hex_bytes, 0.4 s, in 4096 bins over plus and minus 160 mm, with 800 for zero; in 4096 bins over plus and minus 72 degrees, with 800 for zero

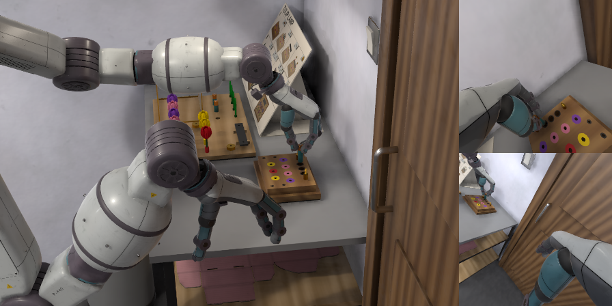R -15 811 1117, 0 100 0, 91 0 42, 119, tips 21 -13 152, 30 130 154, 6 130 155. L 150 968 1755, -3 100 3, -100 -3 2, 3, tips 22 -48 153, 34 -71 154, 9 -70 155. Base. Camera 1068, -2 49 87, 100 3 0

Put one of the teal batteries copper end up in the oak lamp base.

8008008008008008000008008008008008008008008008008017FB85A800800800FFF800800800800800800800800800800800800
